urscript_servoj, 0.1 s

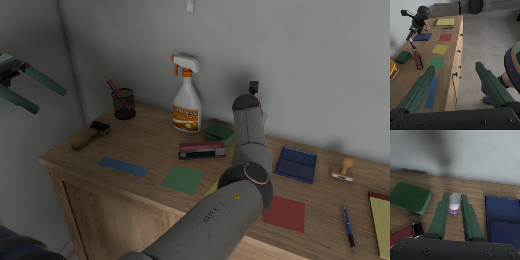R joints 79 14 -71 35 -126 45 24, 780 -200 92, 74 4 -67, 4 -100 -1, 22. L joints 43 63 -11 114 -56 79 -33, 385 183 285, 15 -87 -46, -98 -18 2, 80. Torso joints 329. Camera 2 -346 576, 77 34 -54, 42 -91 1
servoj([1.3853, 0.2404, -1.2433, 0.6077, -2.2060, 0.7894, 0.4188]) # right
rq_move(185) # right
servoj([0.7589, 1.0976, -0.1940, 1.9876, -0.9749, 1.3839, -0.5748]) # left
rq_move(0) # left
set_torso([0.329])

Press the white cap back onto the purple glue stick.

servoj([1.3828, 0.2234, -1.2402, 0.5704, -2.1932, 0.7776, 0.3955]) # right
rq_move(255) # right
servoj([0.7643, 1.0933, -0.2001, 1.9827, -0.9783, 1.3860, -0.5745]) # left
